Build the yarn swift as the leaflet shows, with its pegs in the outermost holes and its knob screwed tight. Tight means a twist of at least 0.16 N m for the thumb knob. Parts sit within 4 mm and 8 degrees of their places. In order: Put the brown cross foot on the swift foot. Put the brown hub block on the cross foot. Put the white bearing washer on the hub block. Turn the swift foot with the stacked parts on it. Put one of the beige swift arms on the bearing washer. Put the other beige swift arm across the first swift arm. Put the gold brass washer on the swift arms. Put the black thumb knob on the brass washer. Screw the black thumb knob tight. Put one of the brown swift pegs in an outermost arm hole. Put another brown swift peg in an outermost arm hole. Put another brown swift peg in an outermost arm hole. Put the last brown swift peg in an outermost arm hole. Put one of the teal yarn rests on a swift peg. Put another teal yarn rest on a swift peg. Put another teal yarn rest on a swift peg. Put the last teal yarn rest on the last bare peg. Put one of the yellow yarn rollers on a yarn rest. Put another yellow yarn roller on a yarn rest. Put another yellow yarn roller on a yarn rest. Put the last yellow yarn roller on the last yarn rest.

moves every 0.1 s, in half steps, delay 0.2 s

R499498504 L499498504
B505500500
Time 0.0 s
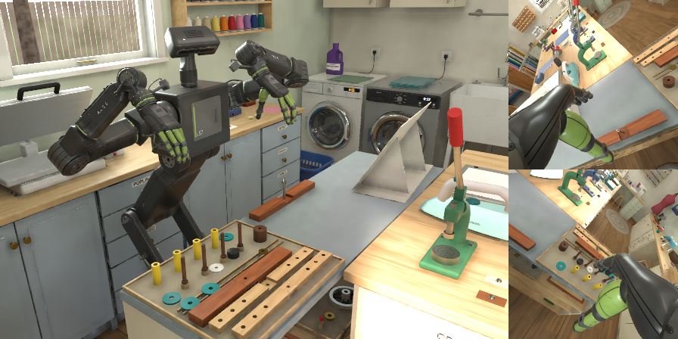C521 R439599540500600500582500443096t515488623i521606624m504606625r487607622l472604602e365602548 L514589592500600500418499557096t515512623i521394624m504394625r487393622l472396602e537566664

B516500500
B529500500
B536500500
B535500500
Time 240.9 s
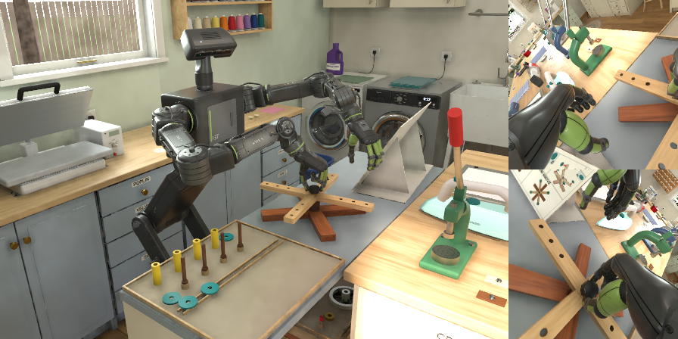C521 R545640571499600500600501492016t516526624i515570625m506543570r491540563l479539557e457604530 L585626587500600500443500582065t515493625i521414625m504414626r488413622l473411609e565580684

Rt485502500i514498500
Rt481508500i518492500
Rt485510500i513490500
Rt494510499i505491499
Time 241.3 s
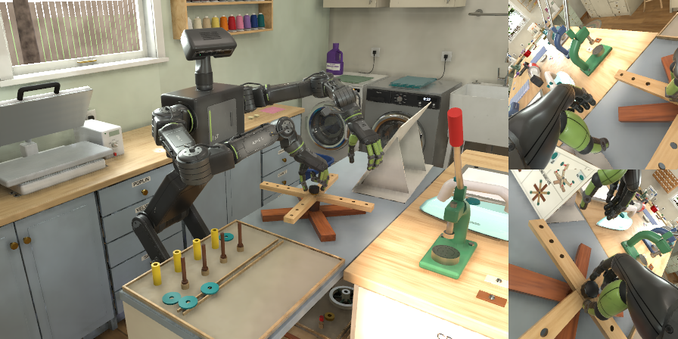C521 R545640571499600500600501491022t509521625i522574626m506543570r491540563l479539557e458604530 L585626587500600500443500582065t515493625i521414625m504414626r488413622l473411609e565580684

Rt504511499i497490498
Rt509511499i494490498
Rt509506500i495493499
Rt509504500i495494498
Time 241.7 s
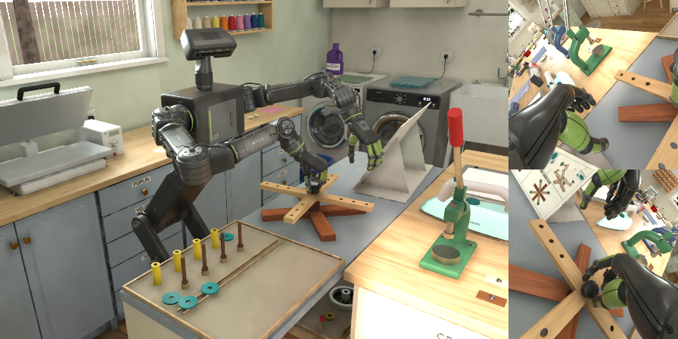C521 R545640571499600500600501491004t497533624i533562625m506543570r491540563l479539557e458604530 L585626587500600500443500582065t515493625i521414625m504414626r488413622l473411609e565580684

Rt509504500i494495498
Rt511504499i493496498
Rt512504499i492496498
Rt513505498i491495498
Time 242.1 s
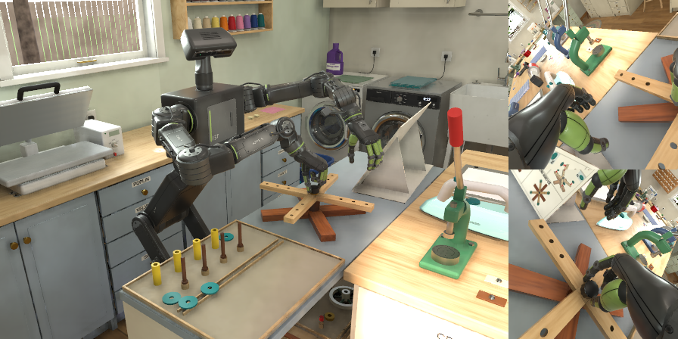C521 R545640571499600500600501492005t500533624i531562625m506543570r491540563l479539557e458604530 L585626587500600500443500582065t515493625i521414625m504414626r488413622l473411609e565580684

Rt512506498i491494498
Rt512508498i493492498
Ri495492498
Rt505499500i496502500
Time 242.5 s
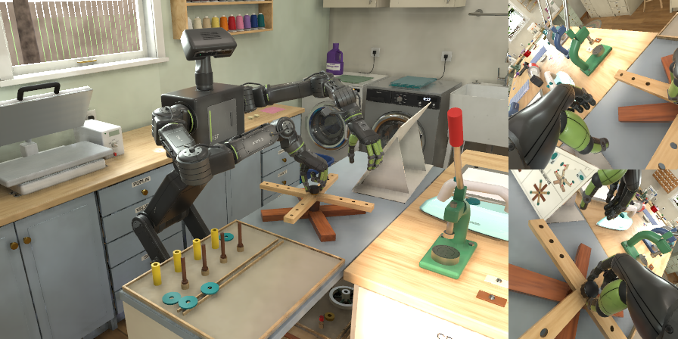C521 R545640571499600500600501492013t508527624i522568626m506543570r491540563l479539557e458604530 L585626587500600500443500582065t515493625i521414625m504414626r488413622l473411609e565580684

Rt503496500i498504500
Rt502495500i499505500
Rt496496500i503503500
Rt488500500i511500500
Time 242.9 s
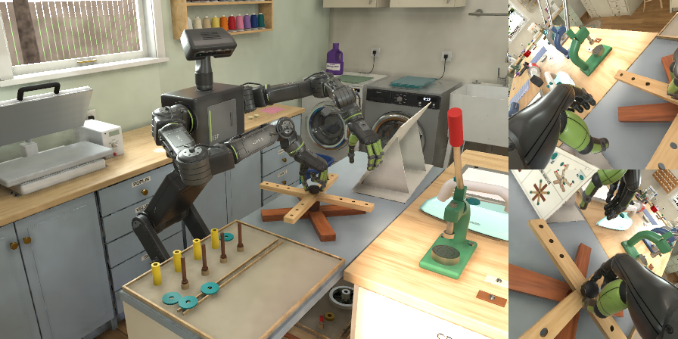C521 R545640571499600500600501492018t516524625i514571626m506543570r491540563l479539557e457604530 L585626587500600500443500582065t515493625i521414625m504414626r488413622l473411609e565580684

Rt481506500i517495500
Rt482510499i517491499
Rt491510499i509491499
Rt501510499i500490499
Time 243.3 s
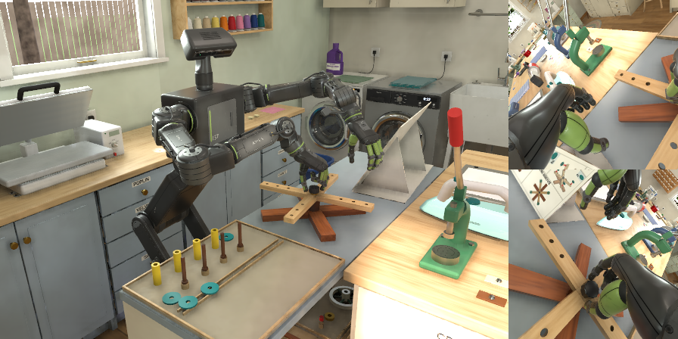C521 R545640571499600500600501491020t505522625i525572626m506543570r491540563l479539557e458604530 L585626587500600500443500582065t515493625i521414625m504414626r488413622l473411609e565580684

Rt507511500i494490499
Rt508510499i494490498
Rt508505500i495494498
Rt510504500i495495498
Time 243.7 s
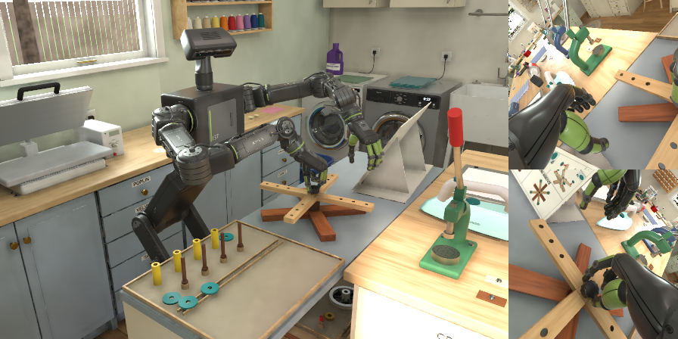C521 R545640571499600500600501491003t497534624i532561625m506543570r491540563l479539557e458604530 L585626587500600500443500582065t515493625i521414625m504414626r488413622l473411609e565580684

Rt510503500i493496498
Rt512504499i492496498
Rt512505498i491495498
Rt513506498i492494498
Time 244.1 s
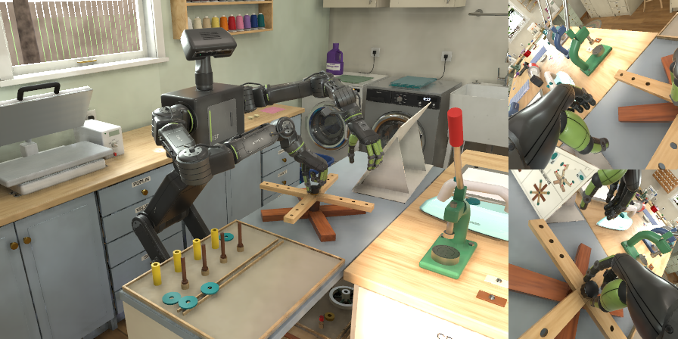C521 R545640571499600500600501492006t500532624i529563625m506543570r491540563l479539557e458604530 L585626587500600500443500582065t515493625i521414625m504414626r488413622l473411609e565580684

Rt512507498i492493498
Rt511509498i494492498
Rt509510497
Rt504497500i498503500
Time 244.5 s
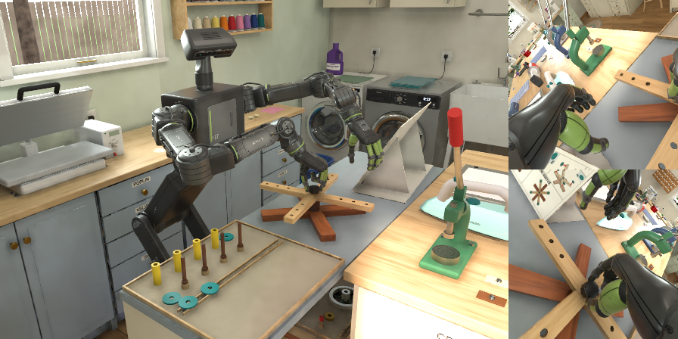C521 R545640571499600500600501492014t510526625i519568626m506543570r491540563l479539557e458604530 L585626587500600500443500582065t515493625i521414625m504414626r488413622l473411609e565580684

Rt502495500i499506500
Rt499495500i501505500
Rt491498500i508502500
Rt483503500i515496500
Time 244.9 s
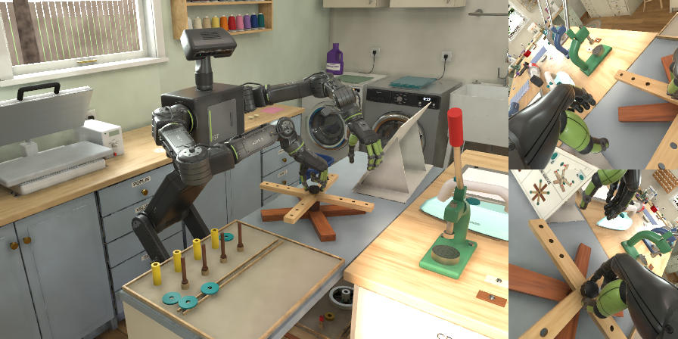C521 R545640571499600500600501491018t517524625i514572626m506543570r491540563l479539557e457604530 L585626587500600500443500582065t515493625i521414625m504414626r488413622l473411609e565580684

Rt481508500i518492500
Rt487510499i512491499
Rt497510499i503491499
Rt505511499i496490498
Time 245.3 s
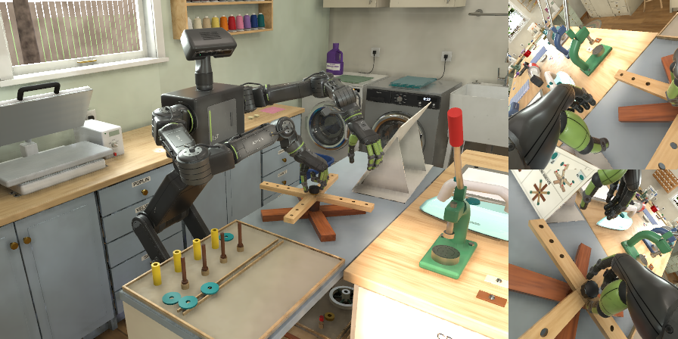C521 R545640571499600500600501491020t504523625i526572626m506543570r491540563l479539557e458604530 L585626587500600500443500582065t515493625i521414625m504414626r488413622l473411609e565580684

Rt508510499i493490498
Rt509506500i495493499
Rt509504500i495494498
Rt510504500i494495498
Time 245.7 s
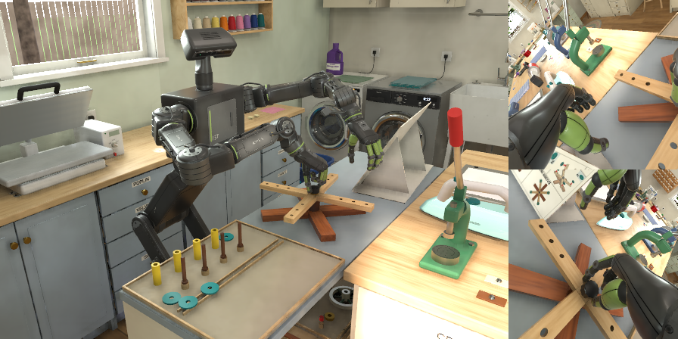C521 R545640571499600500600501491003t498534624i532561625m506543570r491540563l479539557e458604530 L585626587500600500443500582065t515493625i521414625m504414626r488413622l473411609e565580684

Rt511504499i493496498
Rt512505499i492496498
Rt512505498i491495498
Rt512507498i491494498
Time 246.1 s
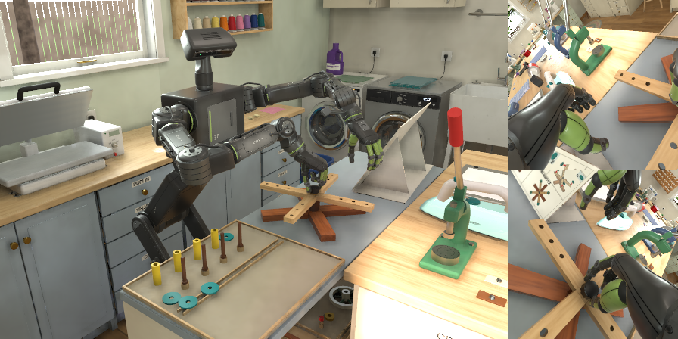C521 R545640571499600500600501492007t501531624i529564625m506543570r491540563l479539557e458604530 L585626587500600500443500582065t515493625i521414625m504414626r488413622l473411609e565580684

Rt512508498i493492498
Rt510509497
Rt504499500i497502500
Rt502496500i498505500
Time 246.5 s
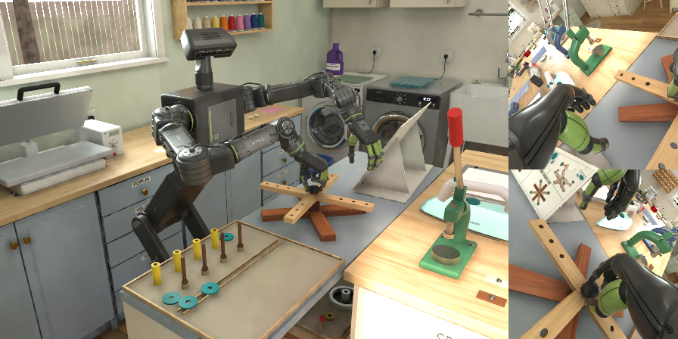C521 R545640571499600500600501492015t512526625i517569625m506543570r491540563l479539557e458604530 L585626587500600500443500582065t515493625i521414625m504414626r488413622l473411609e565580684

Rt501495500i499505500
Rt495497500i505503500
Rt487501500i513499500
Rt481506500i518493500
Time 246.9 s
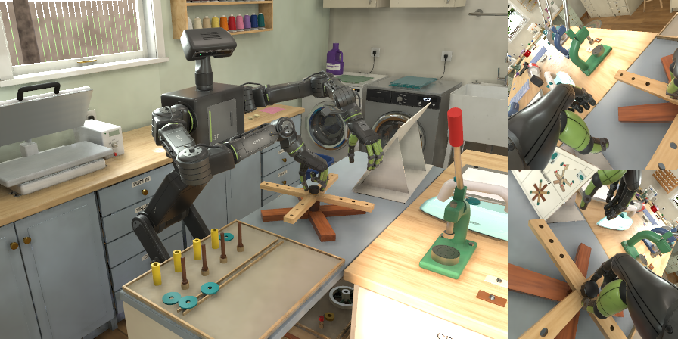C521 R545640571499600500600501491020t516523625i514573626m506543570r491540563l479539557e458604530 L585626587500600500443500582065t515493625i521414625m504414626r488413622l473411609e565580684

Rt483509499i515491499
Rt492510499i507491499
Rt502511500i498491499
Rt508511500i494490499
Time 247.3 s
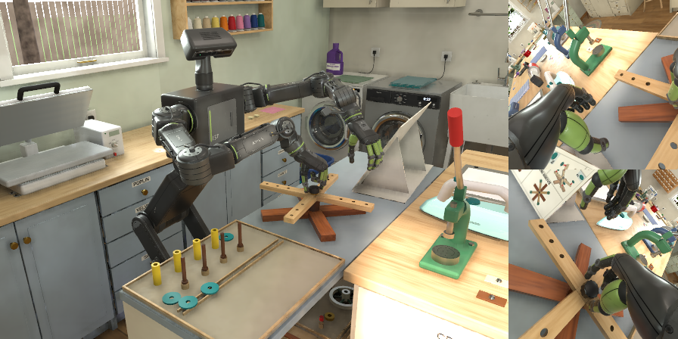C521 R545640571499600500600501491017t500525625i530570626m506543570r491540563l479539557e458604530 L585626587500600500443500582065t515493625i521414625m504414626r488413622l473411609e565580684

Rt509507500
Rt509505500i495494499
Rt509504500i494495498
Rt510504499i493495497
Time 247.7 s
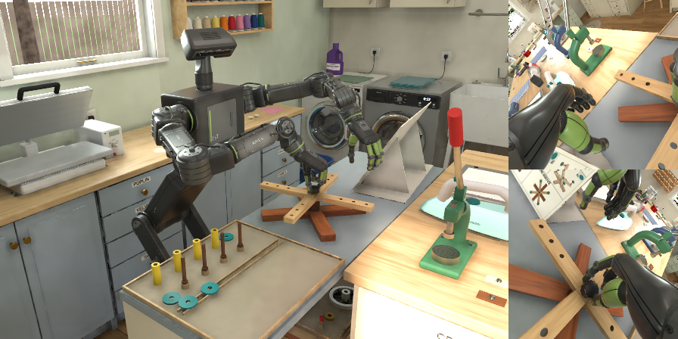C521 R545640571499600500600501491003t498534624i532562625m506543570r491540563l479539557e458604530 L585626587500600500443500582065t515493625i521414625m504414626r488413622l473411609e565580684

Rt511504498i492495497
Rt513505498i492495498
Rt513506498i491494498
Rt512507498i492493498
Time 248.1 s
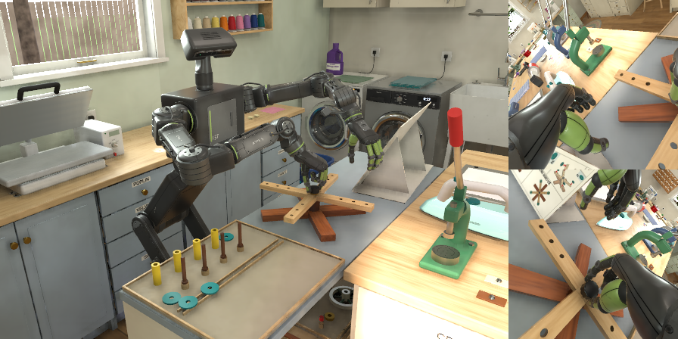C521 R545640571499600500600501492009t503530624i527565625m506543570r491540563l479539557e458604530 L585626587500600500443500582065t515493625i521414625m504414626r488413622l473411609e565580684

Rt510509498i494492498
Rt505499500i496501500
Rt503497500i498504500
Rt502495500i499505500
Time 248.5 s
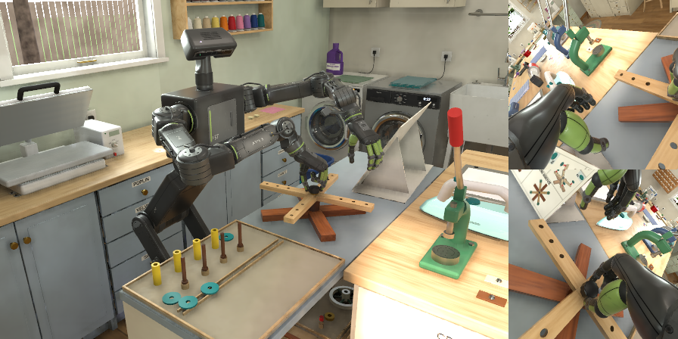C521 R545640571499600500600501492014t513526624i517569625m506543570r491540563l479539557e458604530 L585626587500600500443500582065t515493625i521414625m504414626r488413622l473411609e565580684

Rt498496500i502504500
Rt490499500i510501500
Rt483504500i517495500
Rt481509499i517491499
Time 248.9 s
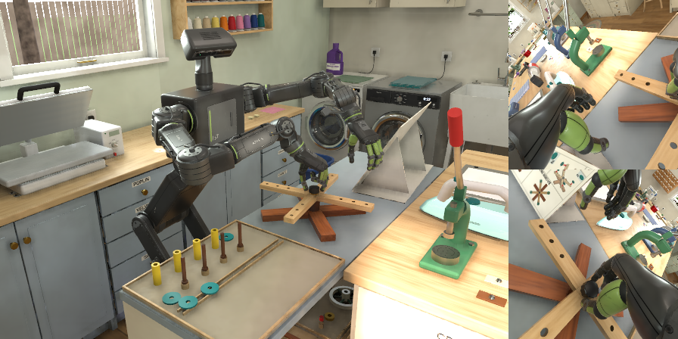C521 R545640571499600500600501491022t516522625i515574626m506543570r491540563l479539557e458604530 L585626587500600500443500582065t515493625i521414625m504414626r488413622l473411609e565580684

Rt488510499i510491499
Rt498510499i501491499
Rt506511500i495490499
Rt509510500i494490499
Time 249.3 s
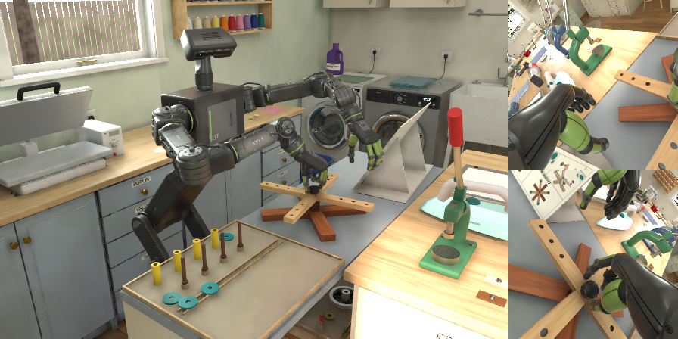C521 R545640571499600500600501491011t495528624i534566625m506543570r491540563l479539557e458604530 L585626587500600500443500582065t515493625i521414625m504414626r488413622l473411609e565580684

Rt509505501i495494499
R498500500t509504500i495495498
Rt511504499i494495497
Rt511504498i492495497
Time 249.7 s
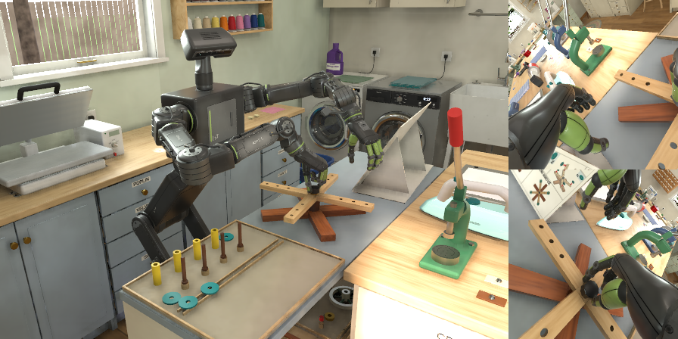C521 R545640571499600500600501491003t498534624i531562626m506543570r491540563l479539557e458604530 L585626587500600500443500582065t515493625i521414625m504414626r488413622l473411609e565580684

Rt512504498i491495498
Rt512505498i491495498
Rt512507498i492493498
Rt511509498i494492498
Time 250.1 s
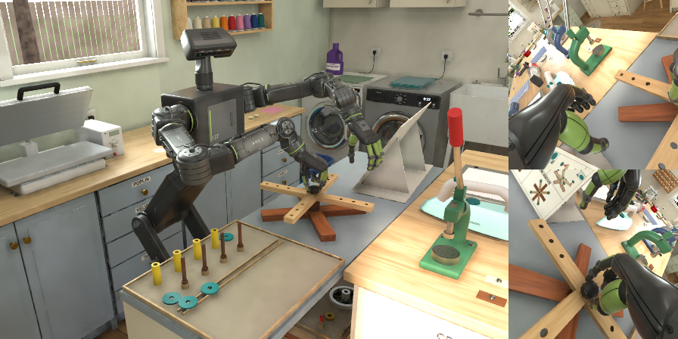C521 R545640571499600500600501492011t504529624i525566625m506543570r491540563l479539557e458604530 L585626587500600500443500582065t515493625i521414625m504414626r488413622l473411609e565580684

Rt509509498
Rt504498500i498502500
Rt502495500i498505500
Rt500495500i500505500
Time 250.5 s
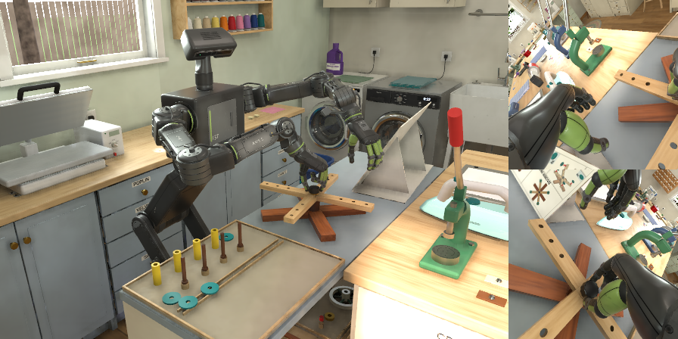C521 R545640571499600500600501492015t515526624i515569625m506543570r491540563l479539557e457604530 L585626587500600500443500582065t515493625i521414625m504414626r488413622l473411609e565580684

Rt493497500i506503500
Rt485502500i514498500
Rt481507500i518493500
Rt486510500i514491500
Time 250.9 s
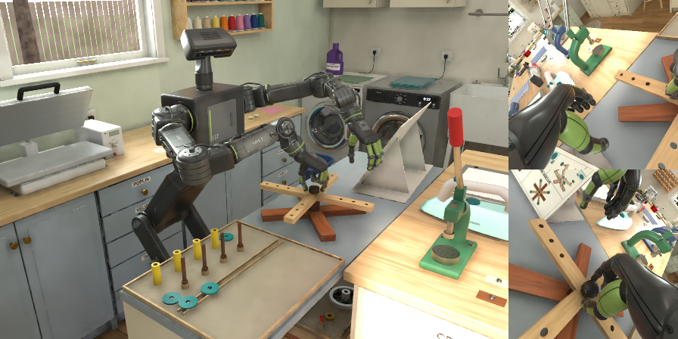C521 R545640571499600500600501491022t516522624i515574625m506543570r491540563l479539557e457604530 L585626587500600500443500582065t515493625i521414625m504414626r488413622l473411609e565580684

Rt495510499i506491499
Rt504511499i497490498
Rt508511499i493489498
Rt508506500i494493499
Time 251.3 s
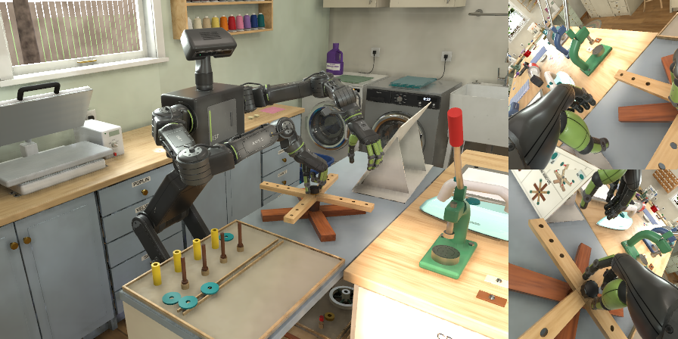C521 R545640571499600500600501491009t496530624i535565625m506543570r491540563l479539557e457604530 L585626587500600500443500582065t515493625i521414625m504414626r488413622l473411609e565580684

Rt509504500
Rt509504500i494495498
Rt510504499i493495498
Rt512504498i492495497
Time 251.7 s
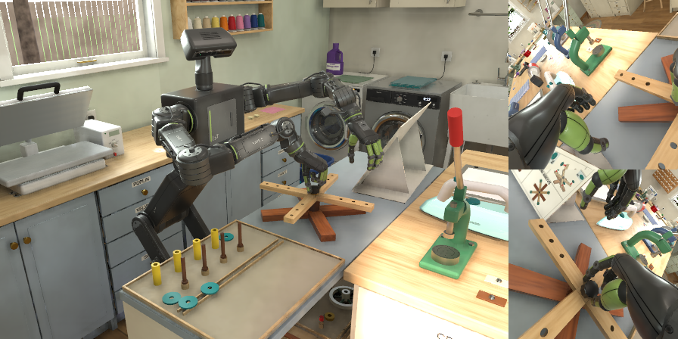C521 R545640571499600500600501492004t499533624i531562625m506543570r491540563l479539557e457604530 L585626587500600500443500582065t515493625i521414625m504414626r488413622l473411609e565580684

Rt513505498i492495497
Rt513506498i492494498
Rt511508498i492493498
Rt509509497
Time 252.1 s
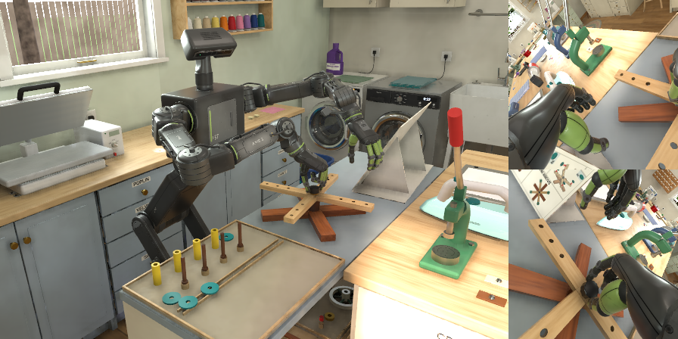C521 R545640571499600500600501492012t506528624i524567625m506543570r491540563l479539557e457604530 L585626587500600500443500582065t515493625i521414625m504414626r488413622l473411609e565580684

Rt505499500i496501500
Rt503496500i498504500
Rt501495500i498505500
Rt496496500i503504500
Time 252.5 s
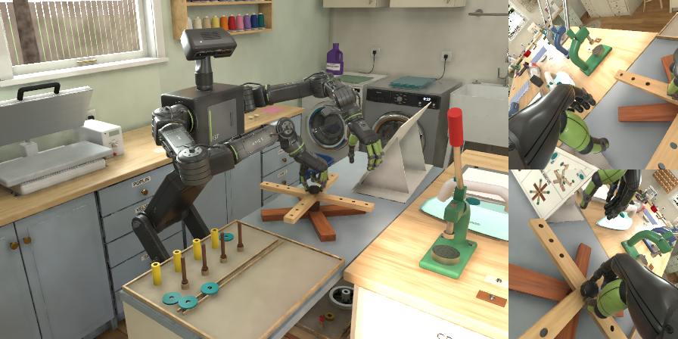C521 R545641571499600500600501492015t515526624i515569625m506543570r491540563l479539557e457604530 L585626587500600500443500582065t515493625i521414625m504414626r488413622l473411609e565580684

Rt488500500i511500500
Rt482506500i518494500
Rt482510500i517491500
Rt491510500i509491500
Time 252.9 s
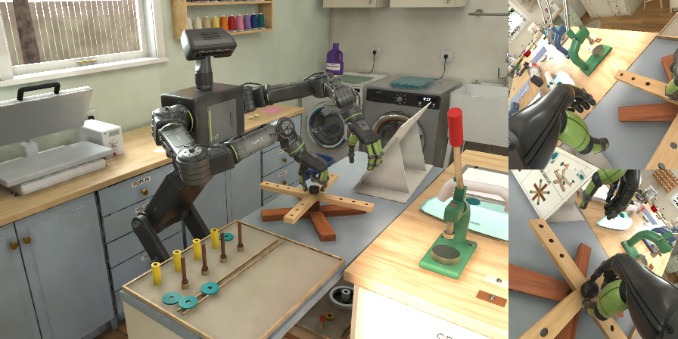C521 R545640571499600500600501491022t512521624i519574625m506543570r491540563l479539557e457604530 L585626587500600500443500582065t515493625i521414625m504414626r488413622l473411609e565580684

Rt501510500i500491499
Rt507511500i494489498
Rt508510499i493490498
Rt509505500i495494499
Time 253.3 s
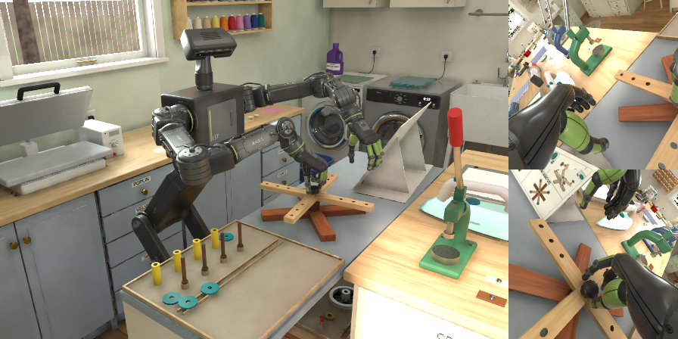C521 R545640571499600500600501491006t496532624i534563625m506543570r491540563l479539557e457604530 L585626587500600500443500582065t515493625i521414625m504414626r488413622l473411609e565580684

Ri494495498
Rt510503499i493495497
Rt511504498i492495497
Rt512504498i492495498
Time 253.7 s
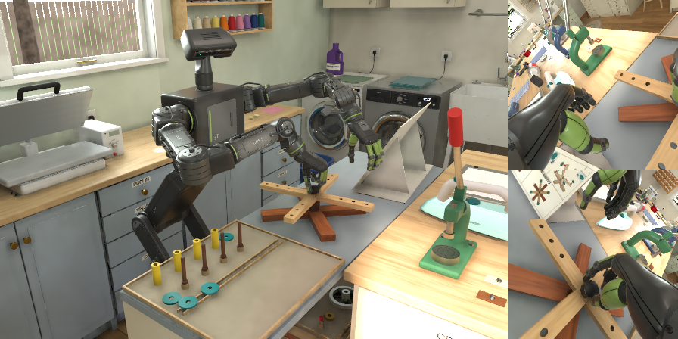C521 R545640571499600500600501492005t500533625i531563626m506543570r491540563l479539557e457604530 L585626587500600500443500582065t515493625i521414625m504414626r488413622l473411609e565580684

Rt513506498i492494498
Rt512507498i492493498
Rt511509498i494492498
hold
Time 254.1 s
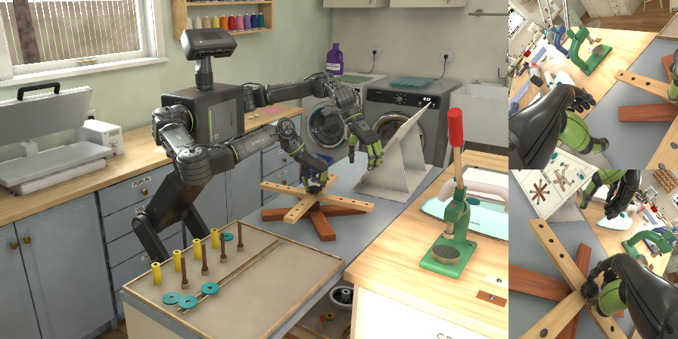C521 R545641571499600500600501492013t508528624i522567625m506543570r491540563l479539557e457604530 L585626587500600500443500582065t515493625i521414625m504414626r488413622l473411609e565580684

Rt503497500i498503500
Rt501494500i498506500
Rt499495500i501505500
Rt491498500i507502500
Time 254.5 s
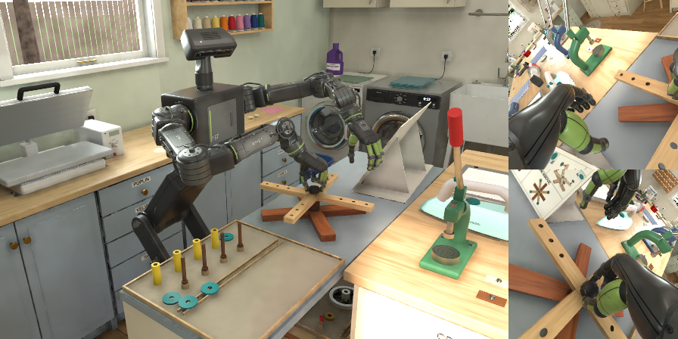C521 R545641570499600500600501492015t516526625i515570625m506543570r491540563l479539557e457604530 L585626587500600500443500582065t515493625i521414625m504414626r488413622l473411609e565580684

Rt483503500i515496500
Rt481508500i518492500
Rt487510499i512491499
Rt497510499i503491499
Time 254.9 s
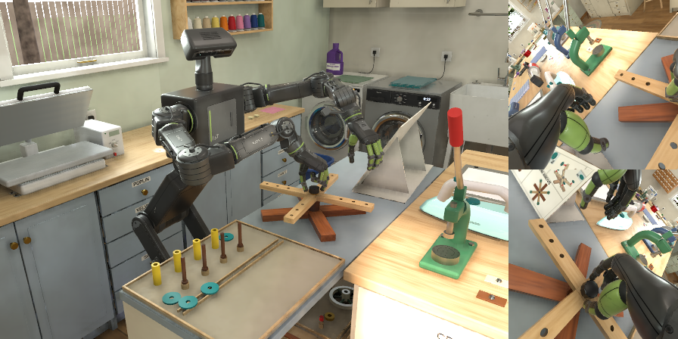C521 R545640571499600500600501491021t507522625i522573626m506543570r491540563l479539557e457604530 L585626587500600500443500582065t515493625i521414625m504414626r488413622l473411609e565580684

Rt505511499i496490498
Rt509510499i494490498
Rt509505500i495493499
Rt509504500
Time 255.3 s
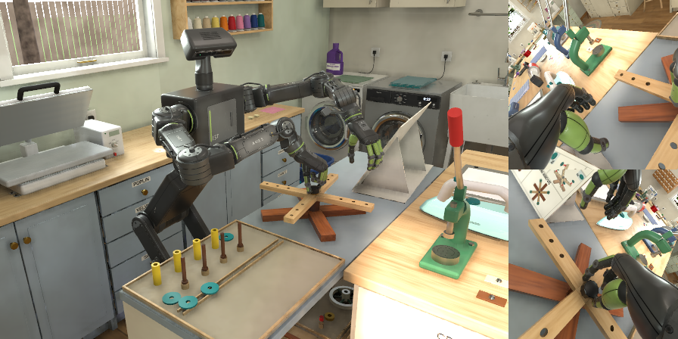C521 R545640571499600500600501491004t497533624i533562625m506543570r491540563l479539557e457604530 L585626587500600500443500582065t515493625i521414625m504414626r488413622l473411609e565580684

Rt510504500i494495498
Rt510504499i492495497
Rt512504498i491495497
Rt513505498i491495498
